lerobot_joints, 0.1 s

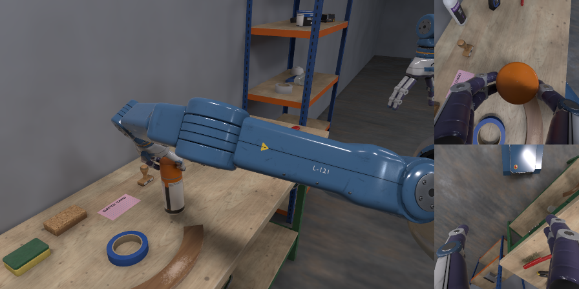R joints 160 0 90 0 -68 -90, 546 -224 1240, 0 0 -100, 0 100 0, 126, tips 0 -75 146, 12 74 147, -12 74 147. L joints 157 70 70 -30 -56 24, 565 582 1103, 49 -31 -82, -53 -85 1, 57, tips 0 54 145, 12 -21 147, -12 -20 146. Torso joints 815. Camera -250 622 1558, 87 -21 -44, -23 -97 1
{"right_j1.pos": 159.5, "right_j2.pos": 0.0, "right_j3.pos": 90.2, "right_j4.pos": 0.0, "right_j5.pos": -68.4, "right_j6.pos": -90.0, "right_grip.pos": 100, "right_thumb_x.pos": 0.0, "right_thumb_y.pos": -74.9, "right_thumb_z.pos": 145.6, "right_index_x.pos": 11.5, "right_index_y.pos": 73.6, "right_index_z.pos": 146.7, "right_middle_x.pos": -11.5, "right_middle_y.pos": 73.6, "right_middle_z.pos": 146.7, "left_j1.pos": 157.4, "left_j2.pos": 69.5, "left_j3.pos": 70.2, "left_j4.pos": -29.7, "left_j5.pos": -55.6, "left_j6.pos": 24.3, "left_grip.pos": 46, "left_thumb_x.pos": 0.0, "left_thumb_y.pos": 53.9, "left_thumb_z.pos": 144.7, "left_index_x.pos": 11.5, "left_index_y.pos": -21.0, "left_index_z.pos": 146.8, "left_middle_x.pos": -11.5, "left_middle_y.pos": -20.3, "left_middle_z.pos": 146.4, "t1.pos": 815.5}

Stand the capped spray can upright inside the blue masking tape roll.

{"right_j1.pos": 159.6, "right_j2.pos": 0.1, "right_j3.pos": 90.4, "right_j4.pos": -0.1, "right_j5.pos": -68.3, "right_j6.pos": -90.0, "right_grip.pos": 100, "right_thumb_x.pos": 0.0, "right_thumb_y.pos": -74.9, "right_thumb_z.pos": 145.6, "right_index_x.pos": 11.5, "right_index_y.pos": 73.6, "right_index_z.pos": 146.8, "right_middle_x.pos": -11.5, "right_middle_y.pos": 73.6, "right_middle_z.pos": 146.8, "left_j1.pos": 160.2, "left_j2.pos": 73.0, "left_j3.pos": 65.7, "left_j4.pos": -33.3, "left_j5.pos": -61.1, "left_j6.pos": 22.6, "left_grip.pos": 34, "left_thumb_x.pos": 0.0, "left_thumb_y.pos": 22.9, "left_thumb_z.pos": 142.3, "left_index_x.pos": 11.5, "left_index_y.pos": 0.5, "left_index_z.pos": 138.5, "left_middle_x.pos": -11.5, "left_middle_y.pos": 1.2, "left_middle_z.pos": 138.2, "t1.pos": 815.6}
